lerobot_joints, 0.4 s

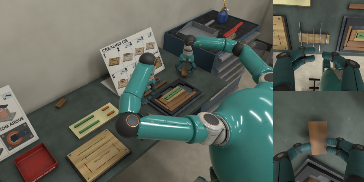R joints 107 57 -66 84 -89 95 3, 585 -177 28, 0 0 -100, -68 -73 0, 35, tips 0 -27 130, 12 26 131, -12 26 131. L joints 121 97 -65 121 -63 102 -27, 394 294 168, 0 0 -100, 13 -99 0, 15, tips 0 17 130, 12 -15 131, -12 -16 131. Torso joints 381. Base. Camera -221 784 921, 62 -43 -66, -58 -82 -1
{"right_j1.pos": 107.1, "right_j2.pos": 57.2, "right_j3.pos": -66.4, "right_j4.pos": 83.6, "right_j5.pos": -88.7, "right_j6.pos": 95.3, "right_j7.pos": 3.2, "right_grip.pos": 28, "right_thumb_x.pos": 0.0, "right_thumb_y.pos": -26.5, "right_thumb_z.pos": 129.6, "right_index_x.pos": 11.5, "right_index_y.pos": 25.7, "right_index_z.pos": 130.8, "right_middle_x.pos": -11.5, "right_middle_y.pos": 25.7, "right_middle_z.pos": 130.8, "left_j1.pos": 121.1, "left_j2.pos": 97.1, "left_j3.pos": -65.2, "left_j4.pos": 120.7, "left_j5.pos": -63.1, "left_j6.pos": 102.5, "left_j7.pos": -26.8, "left_grip.pos": 12, "left_thumb_x.pos": 0.0, "left_thumb_y.pos": 16.8, "left_thumb_z.pos": 129.7, "left_index_x.pos": 11.5, "left_index_y.pos": -15.5, "left_index_z.pos": 130.6, "left_middle_x.pos": -11.5, "left_middle_y.pos": -15.6, "left_middle_z.pos": 130.7, "t1.pos": 381.2, "forward.pos": 0.0, "left.pos": 0.0, "turn_left.pos": 0.0}

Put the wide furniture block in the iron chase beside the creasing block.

{"right_j1.pos": 110.8, "right_j2.pos": 57.7, "right_j3.pos": -63.1, "right_j4.pos": 95.8, "right_j5.pos": -84.2, "right_j6.pos": 100.0, "right_j7.pos": -4.9, "right_grip.pos": 16, "right_thumb_x.pos": 0.0, "right_thumb_y.pos": -20.6, "right_thumb_z.pos": 126.7, "right_index_x.pos": 11.5, "right_index_y.pos": 21.2, "right_index_z.pos": 128.8, "right_middle_x.pos": -11.5, "right_middle_y.pos": 21.2, "right_middle_z.pos": 128.7, "left_j1.pos": 121.1, "left_j2.pos": 97.1, "left_j3.pos": -65.3, "left_j4.pos": 120.7, "left_j5.pos": -63.2, "left_j6.pos": 102.5, "left_j7.pos": -26.8, "left_grip.pos": 12, "left_thumb_x.pos": 0.0, "left_thumb_y.pos": 16.7, "left_thumb_z.pos": 129.7, "left_index_x.pos": 11.5, "left_index_y.pos": -15.6, "left_index_z.pos": 130.6, "left_middle_x.pos": -11.5, "left_middle_y.pos": -15.7, "left_middle_z.pos": 130.6, "t1.pos": 381.2, "forward.pos": 0.1, "left.pos": 0.2, "turn_left.pos": 0.0}
